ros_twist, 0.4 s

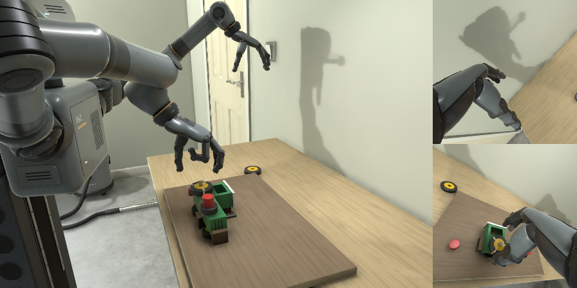R 413 -122 141, 0 1 -100, 99 -14 0, 73, tips 16 2 124, 28 91 125, 6 92 125, -13 40 67. L 626 323 330, 0 0 -100, -100 0 0, 96, tips 17 13 122, 29 -106 123, 6 -107 125, -18 -107 121. Camera 427 -826 428, 5 95 -32, 100 -7 -5

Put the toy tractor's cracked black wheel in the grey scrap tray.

right_twist: {linear: {x: 0.007, y: -0.030, z: -0.032}, angular: {x: 0.00, y: 0.00, z: -0.12}}
right_gripper: {position: 0.074}
right_thumb: {thumb_x: 0.000, thumb_y: 0.000, thumb_z: 0.000}
right_index: {index_x: 0.000, index_y: 0.000, index_z: 0.000}
right_middle: {middle_x: 0.000, middle_y: 0.000, middle_z: 0.000}
right_ring: {ring_x: 0.000, ring_y: 0.000, ring_z: 0.000}
left_twist: {linear: {x: 0.000, y: 0.001, z: 0.000}, angular: {x: 0.00, y: 0.00, z: 0.00}}
left_gripper: {position: 0.096}
left_thumb: {thumb_x: 0.000, thumb_y: 0.000, thumb_z: 0.000}
left_index: {index_x: 0.000, index_y: 0.000, index_z: 0.000}
left_middle: {middle_x: 0.000, middle_y: 0.000, middle_z: 0.000}
left_ring: {ring_x: 0.000, ring_y: 0.000, ring_z: 0.000}
